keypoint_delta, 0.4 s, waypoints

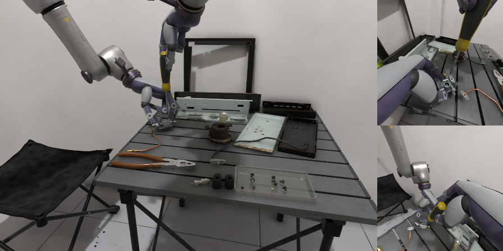R -58 122 673, -20 98 8, -20 -12 97, 14, tips 12 36 136, 24 69 138, 6 65 137, -11 28 71. L -82 296 710, 19 78 -60, -95 0 -31, 31, tips 16 -29 136, 24 -73 137, 6 -79 137, -11 -28 70. Camera 320, 0 40 91, 100 1 0

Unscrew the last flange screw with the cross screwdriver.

R500501492493497525509501498t503524491i499480492m500495498r500500500 L500505498513500504484500494t496484496i501502499m499514495r500500500
